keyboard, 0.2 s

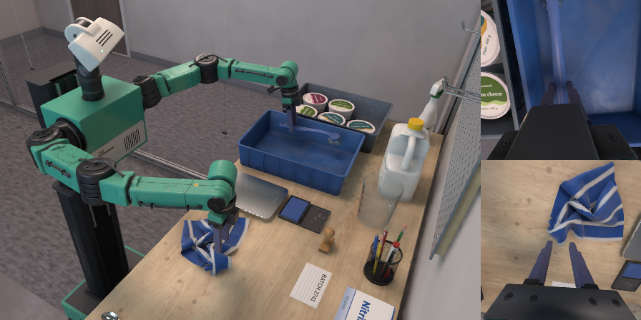R -29 805 702, 0 100 2, 40 -2 92, 34. L 230 819 1316, 18 98 -10, -46 0 -89, 24. Camera 1807, 2 60 80, 100 -3 0

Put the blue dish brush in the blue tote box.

R> d2 f5 s1 k1 L> f39 w2 x24
